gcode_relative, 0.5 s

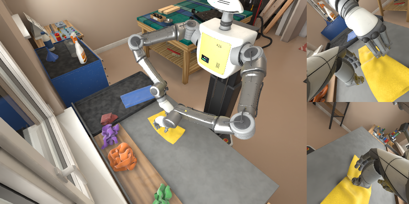R 461 -14 72, 0 0 -100, -8 100 0, 32, tips 15 26 134, 25 75 136, 7 75 135, -11 75 131. L 568 40 82, 0 0 -100, -8 100 0, 36, tips 14 -24 134, 25 -76 135, 7 -77 135, -11 -77 132. Base. Camera 974 611 1061, -37 -59 -72, -81 58 -7

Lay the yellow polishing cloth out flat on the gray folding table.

T1 G91 G1 X10.1 Y-4.4 Z-28.7 A-0.1 B0.2 C-1.7 S32.1
T2 G91 G1 X0.0 Y0.0 Z0.0 A0.0 B0.0 C0.0 S35.8
